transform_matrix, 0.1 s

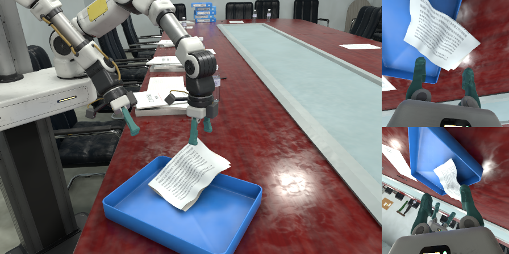R 397 154 176, 61 4 -79, -72 45 -53, 55. L 538 275 163, 0 0 -100, -23 97 0, 72. Camera 1015 -258 535, -62 65 -44, 72 69 -2
right matrix: -0.336 -0.720 0.607 0.397 -0.892 0.450 0.040 0.154 -0.302 -0.528 -0.794 0.176; gripper: 0.055
left matrix: -0.973 -0.233 0.001 0.538 -0.233 0.973 0.002 0.275 -0.001 0.002 -1.000 0.163; gripper: 0.072

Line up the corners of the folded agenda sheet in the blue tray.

right matrix: -0.204 -0.677 0.707 0.396 -0.923 0.374 0.092 0.177 -0.327 -0.634 -0.701 0.167
